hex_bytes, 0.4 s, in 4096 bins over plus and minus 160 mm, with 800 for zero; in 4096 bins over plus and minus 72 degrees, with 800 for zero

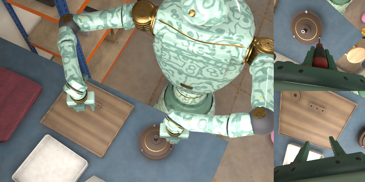R -275 1356 579, 0 100 0, 100 0 6, 58. L 100 1354 436, 1 100 0, 100 0 -9, 29. Base. Camera 1545, -3 90 44, 100 4 0

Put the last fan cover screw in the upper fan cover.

80080080080080080079F7FF7EF8088027F3DAED47800800800
